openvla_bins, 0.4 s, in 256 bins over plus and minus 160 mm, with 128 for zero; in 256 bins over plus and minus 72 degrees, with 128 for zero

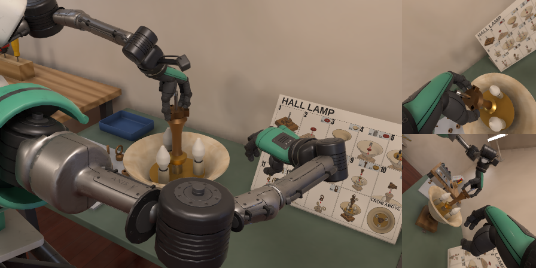R 131 62 971, -11 44 89, -62 -73 29, 28, tips 15 25 124, 24 68 125, 6 69 125, -10 40 66, -21 39 60. L -64 -60 1114, -1 87 49, -54 41 -74, 48, tips 16 -14 125, 24 -76 126, 6 -77 126, -10 -42 56, -22 -42 51. Base. Camera 1504, 1 -88 -47

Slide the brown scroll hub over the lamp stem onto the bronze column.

128 128 128 128 128 128 76 128 128 128 128 128 128 128 128 128 128 128 128 128 128 128 125 106 116 128 128 128 154 128 133 128 128 122 128 128 122 128 128 128 128 128 128 128 128 128 128
